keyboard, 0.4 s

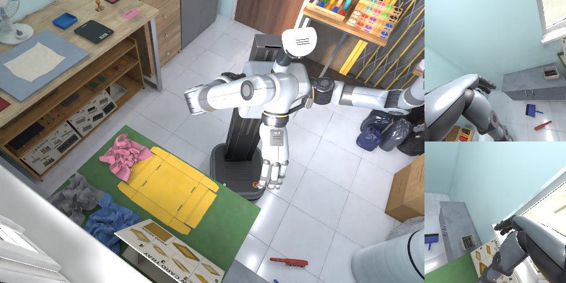R 212 634 331, 0 100 1, 3 1 -100, 96, tips 17 -13 122, 29 106 123, 6 107 125, -18 107 121. L 712 632 421, 0 100 1, -3 -1 100, 96, tips 17 13 122, 29 -106 123, 6 -107 125, -18 -107 121. Base. Camera 1274, 7 84 53, 100 -8 0

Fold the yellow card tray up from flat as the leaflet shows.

R> a1 L> a1 B 0 0 -12.8
